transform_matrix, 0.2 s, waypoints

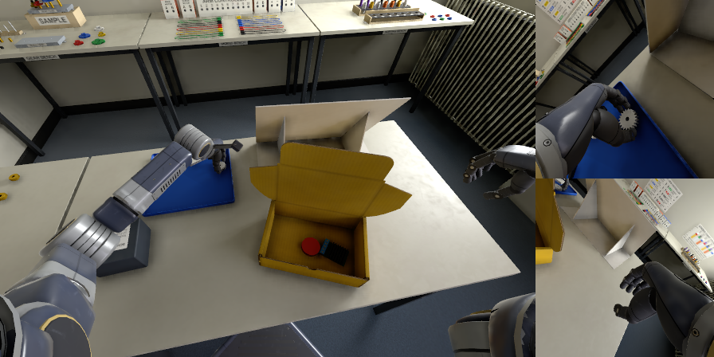R 410 -477 1051, 8 4 -100, 90 42 9, 32, tips 15 23 124, 21 70 125, 4 70 125, -12 71 122, -27 73 109. L 635 167 872, 0 0 -100, -100 0 0, 39, tips 15 -18 124, 24 -72 126, 7 -72 126, -10 -40 66, -22 -39 59. Base. Head 0 52. Camera 109 -1 1459, 62 0 -79, 0 -100 0
right matrix: -0.424 0.902 0.081 0.410 0.905 0.423 0.037 -0.477 -0.001 0.089 -0.996 1.051; gripper: 0.032; thumb: 0.015 0.023 0.124; index: 0.021 0.070 0.125; middle: 0.004 0.070 0.125; ring: -0.012 0.071 0.122; little: -0.027 0.073 0.109
left matrix: -0.001 -1.000 0.002 0.635 -1.000 0.001 0.002 0.167 -0.002 -0.002 -1.000 0.872; gripper: 0.039; thumb: 0.015 -0.018 0.124; index: 0.024 -0.072 0.126; middle: 0.007 -0.072 0.126; ring: -0.010 -0.040 0.066; little: -0.022 -0.039 0.059
base: 0.000 0.000 0.000
head: 0.002 0.901

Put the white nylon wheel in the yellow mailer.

right matrix: -0.424 0.902 0.081 0.410 0.905 0.423 0.037 -0.478 -0.001 0.089 -0.996 1.051; gripper: 0.031; middle: 0.004 0.069 0.125; ring: -0.012 0.070 0.122; little: -0.027 0.072 0.109
left matrix: -0.013 -1.000 -0.001 0.635 -1.000 0.013 0.003 0.168 -0.003 0.001 -1.000 0.899; gripper: 0.022; thumb: 0.015 -0.017 0.124; index: 0.024 -0.066 0.126; middle: 0.007 -0.072 0.125; ring: -0.010 -0.040 0.065; little: -0.021 -0.039 0.058
head: 0.004 0.898
